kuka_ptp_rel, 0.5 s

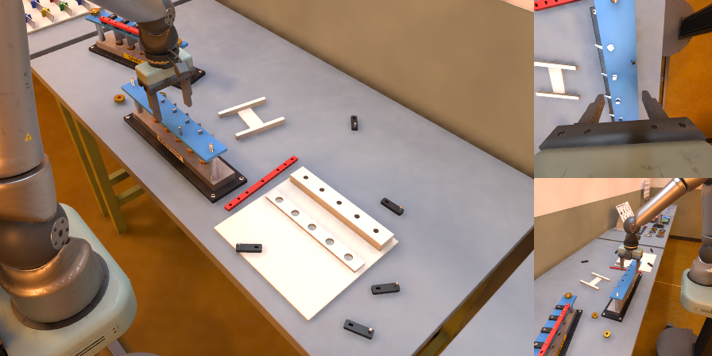R joints -41 15 -15 117 5 48 114, 419 197 143, 1 0 -100, -100 1 -1, 68. Torso joints 530. Camera 24 -569 782, 46 52 -72, 75 -66 -1

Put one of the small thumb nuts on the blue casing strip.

PTP_REL {A1 -4.37, A2 6.87, A3 1.05, A4 -12.24, A5 4.59, A6 2.02, A7 15.07}
GRIP(45.7)
